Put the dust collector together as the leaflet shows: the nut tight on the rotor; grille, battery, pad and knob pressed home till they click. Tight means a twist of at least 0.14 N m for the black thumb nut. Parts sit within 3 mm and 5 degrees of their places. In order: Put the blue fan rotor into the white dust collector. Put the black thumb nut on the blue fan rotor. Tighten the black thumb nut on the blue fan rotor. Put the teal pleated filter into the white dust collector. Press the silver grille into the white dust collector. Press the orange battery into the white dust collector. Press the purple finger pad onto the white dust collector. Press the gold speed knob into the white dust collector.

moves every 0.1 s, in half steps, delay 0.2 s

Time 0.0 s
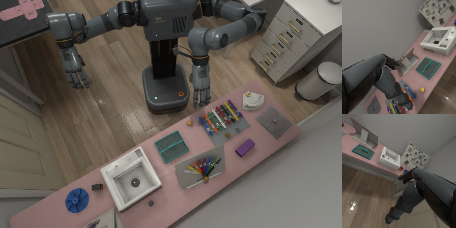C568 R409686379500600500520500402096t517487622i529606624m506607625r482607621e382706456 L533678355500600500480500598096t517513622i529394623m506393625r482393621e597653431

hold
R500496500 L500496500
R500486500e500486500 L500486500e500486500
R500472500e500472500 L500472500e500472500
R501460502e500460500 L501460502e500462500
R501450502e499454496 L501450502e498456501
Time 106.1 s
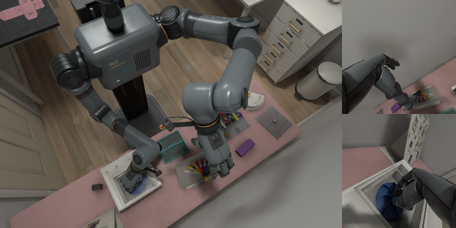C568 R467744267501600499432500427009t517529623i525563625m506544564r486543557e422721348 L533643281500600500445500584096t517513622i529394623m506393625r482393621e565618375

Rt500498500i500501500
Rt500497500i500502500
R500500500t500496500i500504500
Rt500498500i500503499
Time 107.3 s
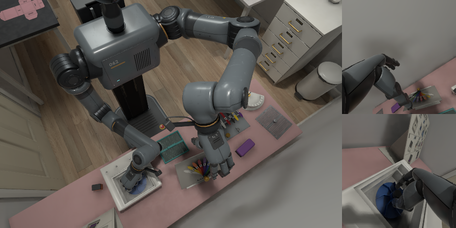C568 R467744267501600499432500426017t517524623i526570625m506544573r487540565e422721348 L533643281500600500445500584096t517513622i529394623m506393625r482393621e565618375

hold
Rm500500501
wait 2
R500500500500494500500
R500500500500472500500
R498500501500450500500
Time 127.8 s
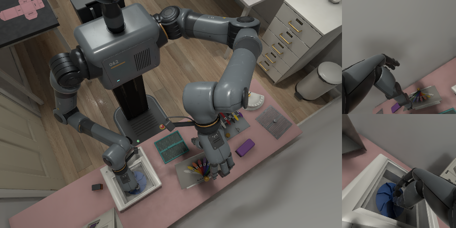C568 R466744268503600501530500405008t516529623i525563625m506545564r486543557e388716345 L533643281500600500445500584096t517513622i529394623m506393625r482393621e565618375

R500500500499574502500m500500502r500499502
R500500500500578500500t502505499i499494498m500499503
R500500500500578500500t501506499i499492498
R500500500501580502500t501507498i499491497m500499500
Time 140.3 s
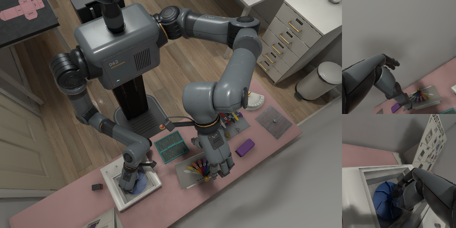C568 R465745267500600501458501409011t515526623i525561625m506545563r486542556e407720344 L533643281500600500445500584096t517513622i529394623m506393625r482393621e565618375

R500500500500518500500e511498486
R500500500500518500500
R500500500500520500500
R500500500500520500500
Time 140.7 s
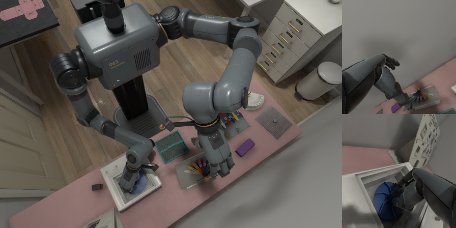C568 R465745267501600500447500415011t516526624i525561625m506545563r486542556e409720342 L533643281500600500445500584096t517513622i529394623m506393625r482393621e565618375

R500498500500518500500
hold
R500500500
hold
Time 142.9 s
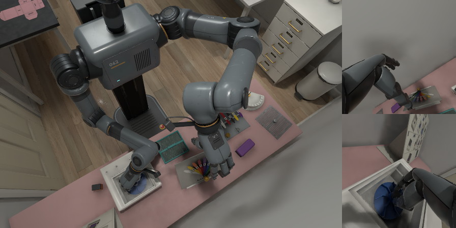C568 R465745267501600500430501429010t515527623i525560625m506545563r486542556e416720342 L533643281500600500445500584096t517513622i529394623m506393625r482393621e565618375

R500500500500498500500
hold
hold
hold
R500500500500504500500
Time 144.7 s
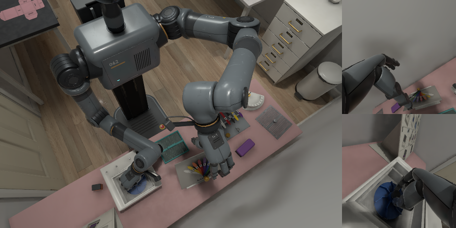C568 R465745267501600500420501440010t515527624i525560625m506545563r486542556e421720342 L533643281500600500445500584096t517513622i529394623m506393625r482393621e565618375

R500500500500504500500
hold
R498498501500504500500
hold
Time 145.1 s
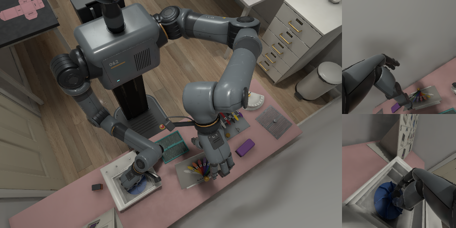C568 R465745268501600500419501442010t515527623i525560625m506545563r486542556e421720342 L533643281500600500445500584096t517513622i529394623m506393625r482393621e565618375

hold
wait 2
R500500500
Rt506515496i499486495
Rt501500500i500499500
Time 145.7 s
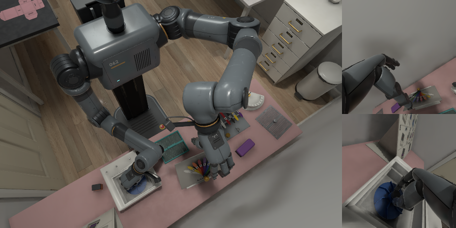C568 R465745267501600499418500443011t515526624i525561625m506545563r486542556e422720342 L533643281500600500445500584096t517513622i529394623m506393625r482393621e565618375

Rt500499500i500501500
Rt500499500i500501500
Rt501499500i500502500
Rt501498500i500502500
Rt502493500i501510500m500499504r500499504
Rt502492500i501510500m500500506r500498506
Rt501496500m500500506r500498507
Rt500501500m500500506r500499506
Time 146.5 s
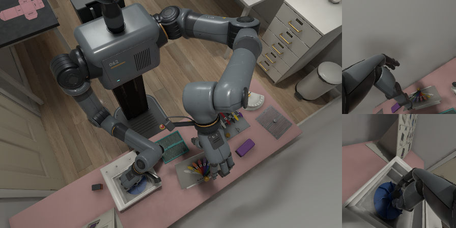C568 R465745267501600500418501443020t516520624i525568625m506544565r487542558e422720342 L533643281500600500445500584096t517513622i529394623m506393625r482393621e565618375

Rm500500505r500500504
Rt500502500m500499504r500500503
hold
Rm500500502
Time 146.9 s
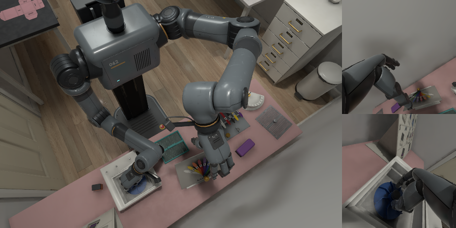C568 R465745267501600500418501443023t516519624i526573625m506544573r487540565e422720342 L533643281500600500445500584096t517513622i529394623m506393625r482393621e565618375

Rm500500501
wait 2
R500492500500494500500
R500486500501486502500
R500478500501476502500
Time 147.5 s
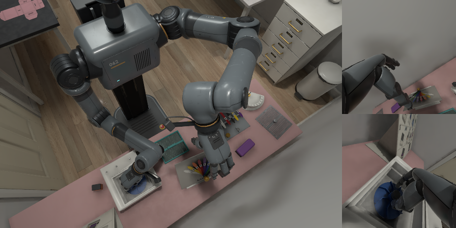C568 R465744267501600500419501442023t517519624i526573625m506544575r487540567e421720341 L533643281500600500445500584096t517513622i529394623m506393625r482393621e565618375

R500472500500468500500
R502468501500466500500
R502464501500466500500
R502462499502466499500e470496484
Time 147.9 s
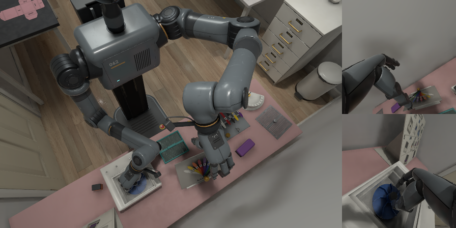C568 R465739268500600500433500426023t517520624i526573625m506544575r487540567e416720341 L533643281500600500445500584096t517513622i529394623m506393625r482393621e565618375

R501460498500466500500
R499458496500466500500
R499458498500466500500
R498460499500466500500
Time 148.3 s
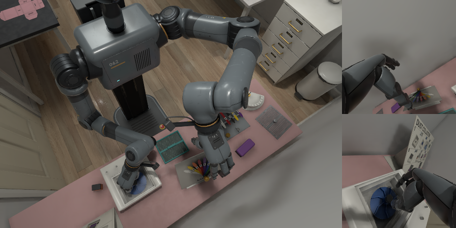C568 R466730267500600500454500411023t517519624i526573625m506544575r487540567e410719338 L533643281500600500445500584096t517513622i529394623m506393625r482393621e565618375

R496464499500466500500
R487468498500466500500
R480472495500466500500
R475476493500466500500
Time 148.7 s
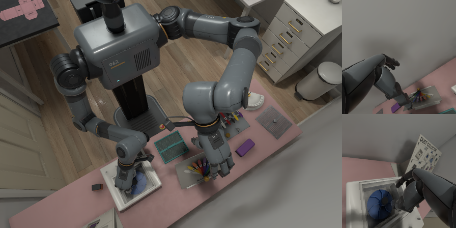C568 R464722267500600500479500402023t517519624i526573625m506544575r487540567e405718336 L533643281500600500445500584096t517513622i529394623m506393625r482393621e565618375

R472478491500466500500
R472478491502466499500
R471478494502466499500
R471478494500466500500e459488502
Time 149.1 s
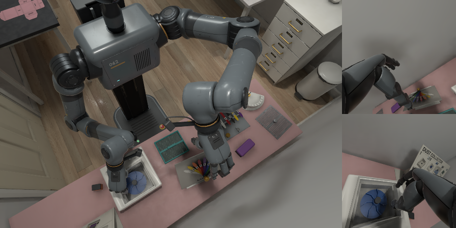C568 R459717265499600501505501400023t517520624i526573625m506544575r487540567e396716336 L533643281500600500445500584096t517513622i529394623m506393625r482393621e565618375

R471478494499468498500
R472478496499468498500
R470478496500466500500
R469478494500466500500
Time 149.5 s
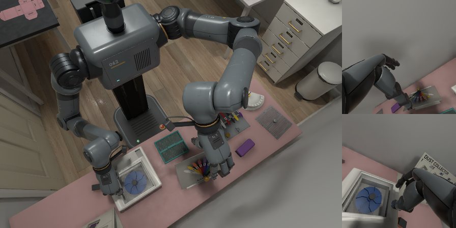C568 R452712264500600500530500404023t517520624i526573625m506544575r487540567e388714336 L533643281500600500445500584096t517513622i529394623m506393625r482393621e565618375

R466480491500466500500
R460486491500466500500
R452488491500466500500
R445488491500466500500
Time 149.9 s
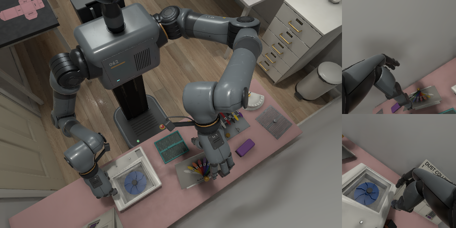C568 R445709262499600500553501415023t517519624i526573625m506544575r487540567e382711337 L533643281500600500445500584096t517513622i529394623m506393625r482393621e565618375

R441492490500466500500
R439494491500466500500
R439494491500466500500
R441492490500468500500
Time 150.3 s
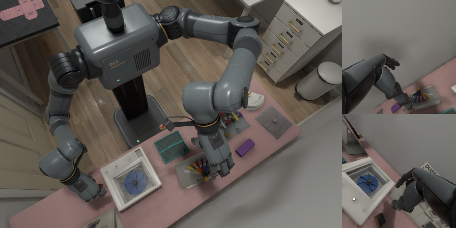C568 R432707260500600500573500432023t517519624i526573625m506544575r487540567e376709339 L533643281500600500445500584096t517513622i529394623m506393625r482393621e565618375

R441492490502468499500
R441492490502466499500
R439492491500466500500
R439494491500466500500e463466488
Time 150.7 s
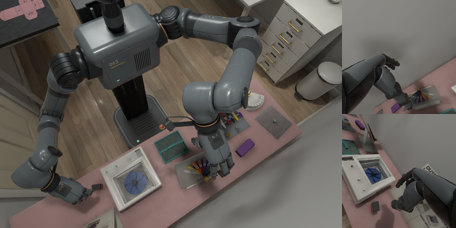C568 R419705258500600500588500453023t517519624i526573625m506544575r487540567e372705337 L533643281500600500445500584096t517513622i529394623m506393625r482393621e565618375

R441494490501466502500e457458488
R446494493501470502500e461458487
R454494493500474500500e464458490
R467496493500482500500e471464494
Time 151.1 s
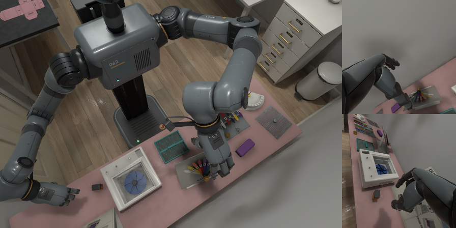C568 R406704256500600500597500476023t517519624i526573625m506544575r487540567e364697334 L533643281500600500445500584096t517513622i529394623m506393625r482393621e565618375

R480496495500488500500e480474495
R489498499500492500500e483480499
R494500502
Re492490502
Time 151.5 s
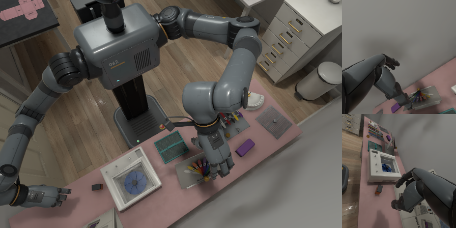C568 R401703255500600500599500487023t517519624i526573625m506544575r487540567e359691333 L533643281500600500445500584096t517513622i529394623m506393625r482393621e565618375

hold
hold
R500500500
hold
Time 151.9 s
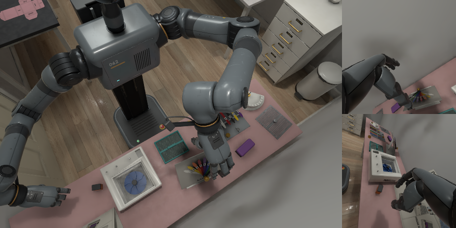C568 R401703255500600500599500487023t517519624i526573625m506544575r487540567e358690334 L533643281500600500445500584096t517513622i529394623m506393625r482393621e565618375

Lr500502500
Lr502520501
Lr504551488
Lr505562459
Lr503544450
hold
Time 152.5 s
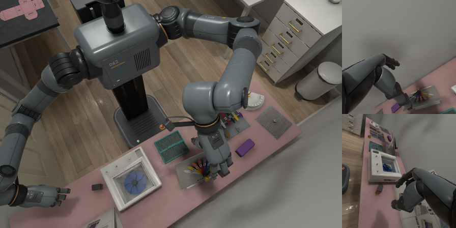C568 R401703255500600500599500487023t517519624i526573625m506544575r487540567e358690334 L533643281500600500445500584096t517513622i529394623m506393625r486444608e565618375

hold
Lr500501494
L499502502t500498501i500502501m500503500r500499495
L496514509t500492502i499508501m500508500
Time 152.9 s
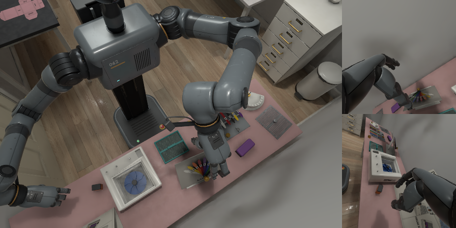C568 R401703255500600500599500487023t517519624i526573625m506544575r487540567e358690334 L533643281500600500445500584096t517513622i529394623m506393625r487461571e565618375

L491530517t500489502i499511501m500512500
L481548528500502500500t500490501i499512500m500512500
L476562538t500488500i499511500m500512500
L473570543500502500500t500490500i499512500m500512500
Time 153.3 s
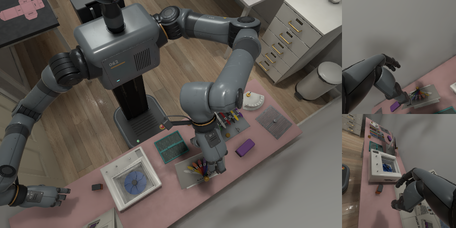C568 R401703255500600500599500487023t517519624i526573625m506544575r487540567e358690334 L531649284500600499446500584081t517502624i528406625m506405625r487459567e567620377

L473570543t500490500i499512500m500512500
L473568543501502502500t500489500i499512500m500512500
L473568543t500490500i500505500m500505500
L473566541502504499500t500491500i500505500m500505500
